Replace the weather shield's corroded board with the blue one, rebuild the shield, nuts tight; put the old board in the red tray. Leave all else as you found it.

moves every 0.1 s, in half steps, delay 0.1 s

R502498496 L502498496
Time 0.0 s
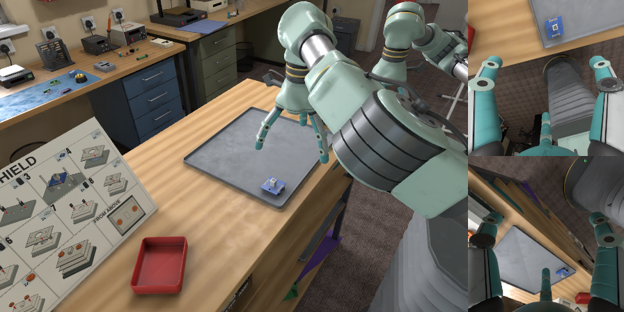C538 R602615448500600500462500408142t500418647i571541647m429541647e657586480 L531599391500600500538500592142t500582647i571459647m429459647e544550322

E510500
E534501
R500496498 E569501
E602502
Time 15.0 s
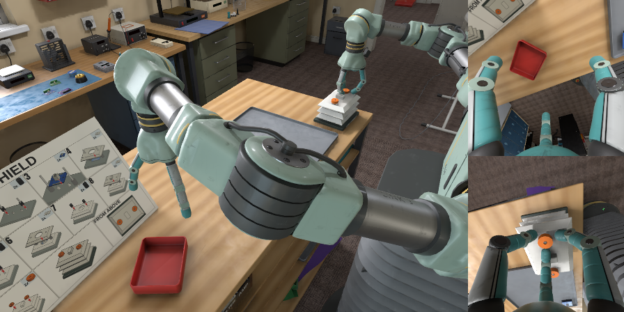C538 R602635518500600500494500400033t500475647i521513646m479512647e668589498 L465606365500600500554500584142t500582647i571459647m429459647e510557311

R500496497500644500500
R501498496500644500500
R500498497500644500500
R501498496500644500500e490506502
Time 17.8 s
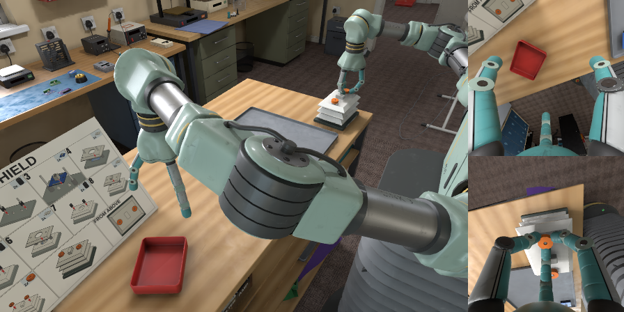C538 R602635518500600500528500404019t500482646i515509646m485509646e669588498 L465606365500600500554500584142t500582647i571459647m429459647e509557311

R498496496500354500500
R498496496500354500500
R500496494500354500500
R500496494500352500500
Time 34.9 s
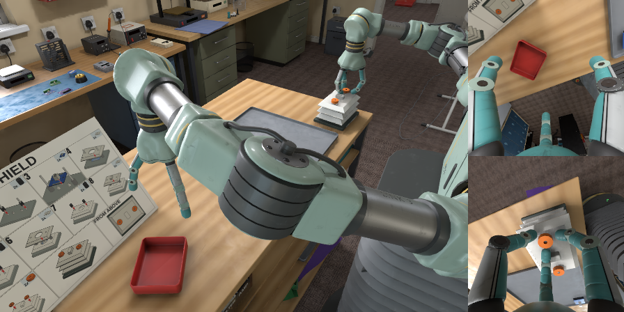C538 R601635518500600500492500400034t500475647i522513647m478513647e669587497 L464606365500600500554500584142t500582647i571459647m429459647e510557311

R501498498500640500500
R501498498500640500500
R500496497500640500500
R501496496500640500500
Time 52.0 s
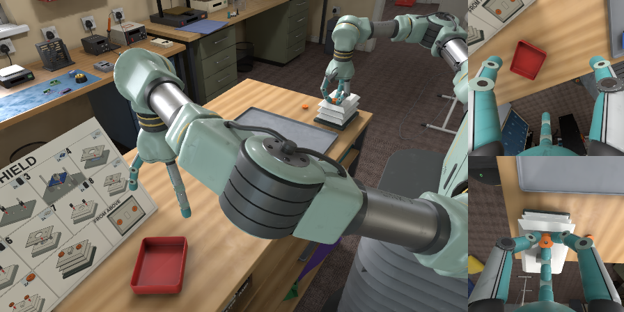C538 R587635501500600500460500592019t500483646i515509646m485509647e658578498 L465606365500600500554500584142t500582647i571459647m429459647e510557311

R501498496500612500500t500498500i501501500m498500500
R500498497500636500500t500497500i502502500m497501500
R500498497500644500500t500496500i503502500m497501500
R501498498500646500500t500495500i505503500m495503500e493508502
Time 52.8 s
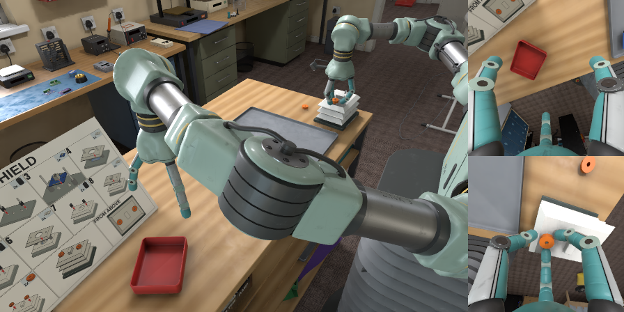C538 R587635500500600500586500551034t500475647i522513647m478513647e657581498 L464606365500600500554500584142t500582647i571459647m429459647e510557311

R503498497502644501500
R503498497500644500500
R501498498500644500500m500500499
R501498498500644500500
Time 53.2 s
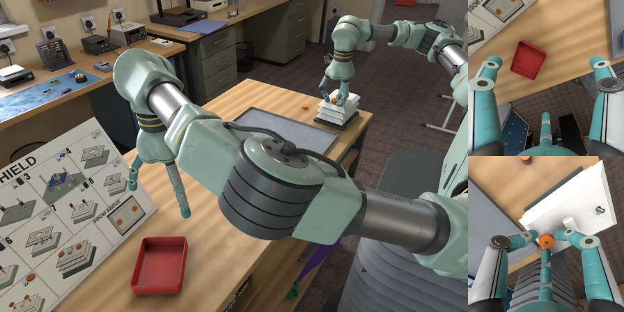C538 R587635500500600500594500467034t500475647i522512647m478513647e657584499 L464606365500600500554500584142t500582647i571459647m429459647e510557311

R500496497500644500500
R500496497500644500500
R500498497500644500500
R501498498500644500500
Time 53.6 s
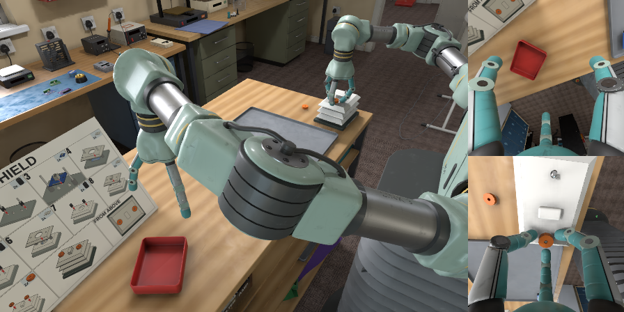C538 R587635500500600500534500406034t500475647i522512647m478513646e657587499 L464606365500600500554500584142t500582647i571459647m429459647e510557311

R503498497500644500500
R503498497500644500500
R500498497500644500500
R500498497500644500500
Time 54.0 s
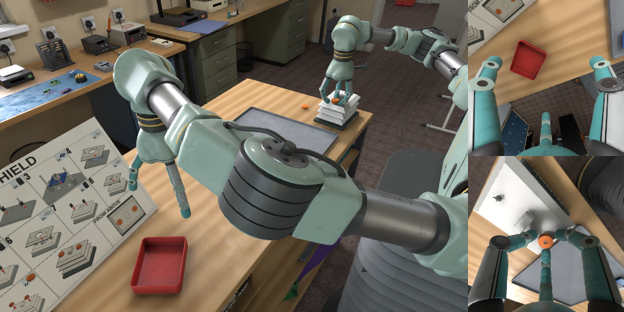C538 R587635500500600500440500420034t500475647i522512647m478513646e656592499 L464606365500600500554500584142t500582647i571459647m429459647e510557311

R501496498500636500500
R501496498500596500500
hold
R501498498500514500500
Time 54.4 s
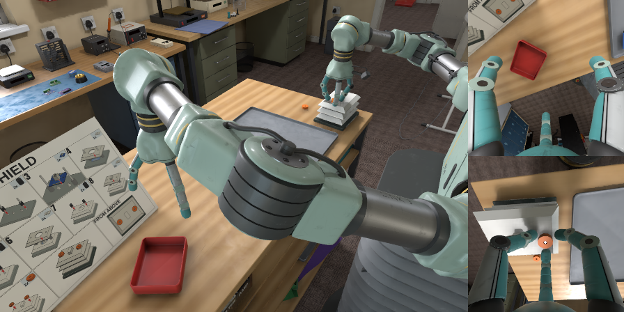C538 R587635500500600500403500477034t500475647i522512647m478513646e655594499 L464606365500600500554500584142t500582647i571459647m429459647e510557311

hold
hold
R503498497500498500500t500505500i496498500m503498500
R503496497500496500500i495498500m504498500
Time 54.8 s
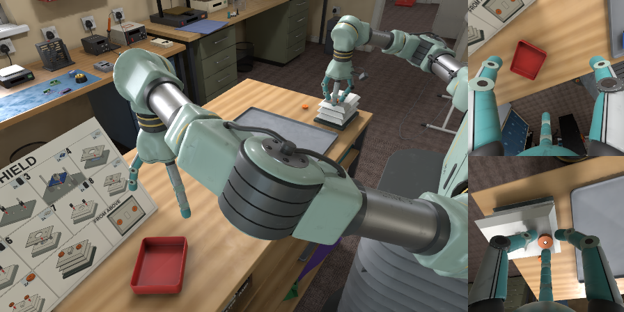C538 R587635501500600500401500483033t500476647i521512647m478512646e655595499 L464606365500600500554500584142t500582647i571459647m429459647e510557311

R501496498500494500500t500506500i495498500
R500496497500492500500t500506500i495497500m504498500
R500498497500492500500t500501500i495497500m504498501
R500498497500482500500i495497500m504498500
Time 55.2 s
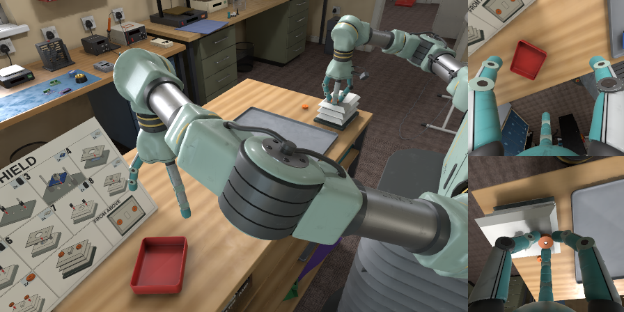C538 R587635500500600500402500479023t500481648i516509647m482510647e655594499 L465606365500600500554500584142t500582647i571459647m429459647e510557311

R500498497500444500500t500504498i498498499m502499499
R501498498500400500500t500510496i493496496m507496496
R501498498502368501500t500512495i491494494m509495494
R501496498502356501500t500511496
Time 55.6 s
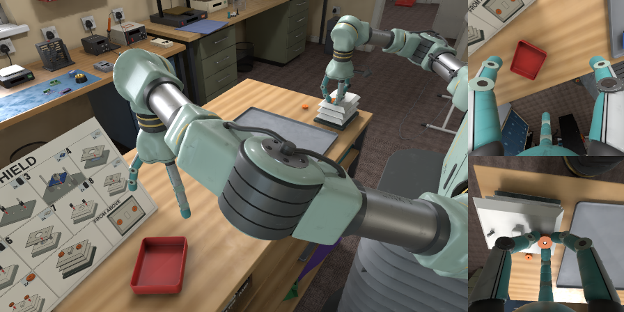C538 R587635500500600500424500435020t500482647i514509647m484509646e655592499 L464606365500600500554500584142t500582647i571459647m429459647e510557311

R501496498500354500500t500511495i491492494m509494495
R498496499500354500500t500512495i490491494m510493495
R498496499500354500500t500513494i489490493m512492494
R500496497500352500500
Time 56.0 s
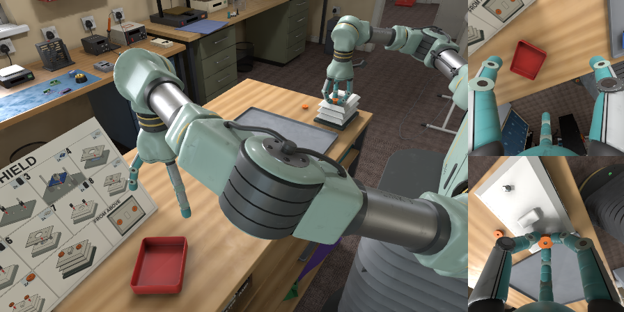C538 R587635500500600500491500400019t500482647i514509646m485509646e656590499 L465606365500600500554500584142t500582647i571459647m429459647e510557311

R500496497500352500500i488489493
R500496497500354500500m511492494
R500496497499354502500
R500494497499354502500
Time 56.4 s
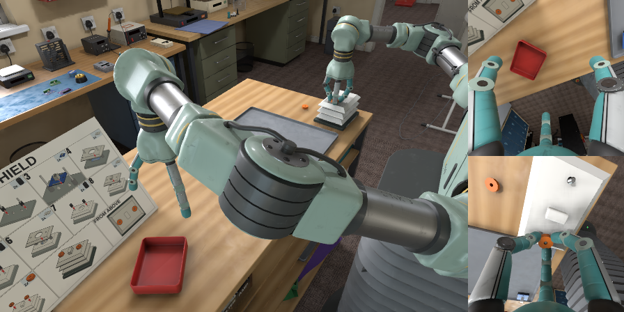C538 R587635500500600500572500431019t500482647i514509646m485510646e657586499 L465606365500600500554500584142t500582647i571459647m429459647e510557311

R500494497500354500500
R501496496500354500500
R500496494500354500500
R500494494500352500500
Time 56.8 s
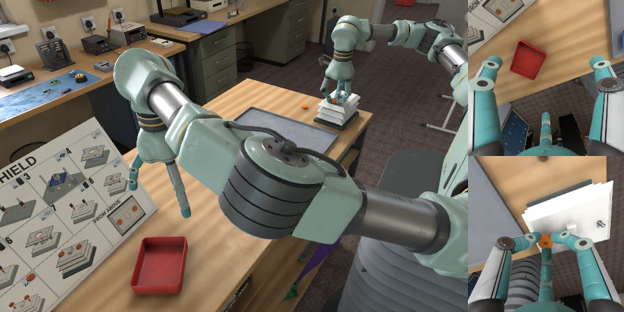C538 R587635501500600500599500513019t500482647i514509646m485510646e657584499 L464606365500600500554500584142t500582647i571459647m429459647e510557311

R500496494500352500500
R501496496500354500500t500512495i488488492m510491494
R501496496500354500500
R501496496500354500500
